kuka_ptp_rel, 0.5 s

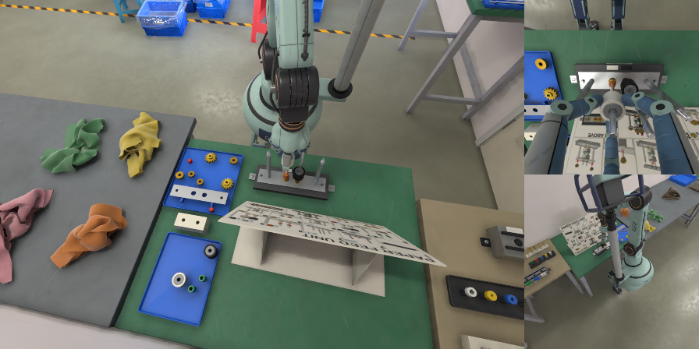R joints -13 -12 136 -3 46 -45, 258 61 909, 0 0 -100, 50 87 0, 30, tips 0 -22 146, 21 12 146, -20 12 146. Torso joints 155. Base. Camera 626 71 1484, -47 -11 -88, -18 98 -3

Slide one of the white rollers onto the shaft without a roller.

PTP_REL {A1 0.29, A2 4.62, A3 2.75, A4 -0.44, A5 -7.39, A6 0.35}
GRIP(15.8)
SET_thumb({thumb_x 0.0, thumb_y -4.1, thumb_z 1.0})
SET_index({index_x 5.1, index_y 3.2, index_z 2.1})
SET_middle({middle_x -4.7, middle_y 2.1, middle_z 2.0})
